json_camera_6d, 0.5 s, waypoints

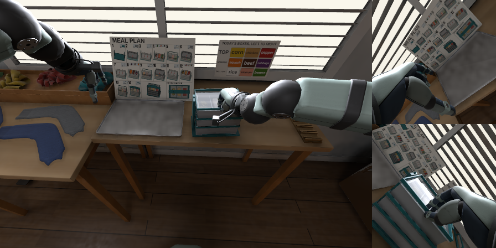R 127 -59 548, -4 36 93, -13 -93 35, 1, tips 13 30 104, 19 45 105, 5 44 104, -8 36 47. L -273 -106 494, -1 70 72, 5 71 -70, 58, tips 13 9 103, 13 -87 104, 5 -36 62, -8 -34 55. Base. Head 3 46. Camera 513, 0 -70 -72
{"right": {"position": [0.127, -0.059, 0.548], "rotation": [-0.990, 0.108, -0.088, -0.132, -0.926, 0.354], "gripper": 0.001, "thumb": [0.013, 0.030, 0.104], "index": [0.019, 0.045, 0.105], "middle": [0.005, 0.044, 0.104], "ring": [-0.008, 0.036, 0.047]}, "left": {"position": [-0.273, -0.106, 0.494], "rotation": [0.999, -0.032, 0.040, 0.051, 0.715, -0.697], "gripper": 0.058, "thumb": [0.013, 0.009, 0.103], "index": [0.013, -0.087, 0.104], "middle": [0.005, -0.036, 0.062], "ring": [-0.008, -0.034, 0.055]}, "base": [0.000, 0.000, 0.000], "head": [0.046, 0.799]}

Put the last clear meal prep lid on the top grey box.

{"right": {"position": [0.126, -0.060, 0.548], "rotation": [-0.990, 0.107, -0.088, -0.132, -0.927, 0.350], "gripper": 0.011, "thumb": [0.012, 0.026, 0.104], "index": [0.019, 0.051, 0.105], "middle": [0.005, 0.051, 0.104], "ring": [-0.008, 0.035, 0.050]}, "left": {"position": [-0.274, -0.107, 0.494], "rotation": [0.999, -0.030, 0.041, 0.050, 0.713, -0.699], "gripper": 0.058, "thumb": [0.013, 0.009, 0.103], "index": [0.013, -0.087, 0.104], "middle": [0.005, -0.036, 0.062], "ring": [-0.008, -0.034, 0.055]}, "base": [0.000, 0.000, 0.000], "head": [0.045, 0.799]}
